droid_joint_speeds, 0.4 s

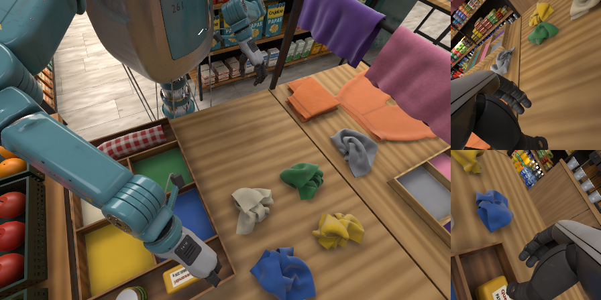R joints 72 68 -84 72 73 -35 13, 558 -529 879, 0 -9 -100, 100 -4 1, 36, tips 15 21 124, 21 72 125, 4 72 125. L joints 31 28 -65 134 2 -100 63, 349 74 873, 0 0 -100, -99 13 0, 49, tips 15 -15 124, 21 -79 125, 4 -79 125. Torso joints 323. Base. Camera 605 -533 1379, -26 47 -85, 84 54 4

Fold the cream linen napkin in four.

[0.00, -0.11, 0.07, -0.16, 0.65, -0.04, -1.11, 0.62, 0.000, 0.000, 0.000, 0.000, 0.000, 0.000, 0.000, 0.000, 0.000, 0.00, 0.00, 0.00, 0.00, 0.00, 0.01, 0.00, 0.49, 0.000, 0.000, 0.000, 0.000, 0.000, 0.000, 0.000, 0.000, 0.000, 0.001, 0.000, 0.000, 0.000]
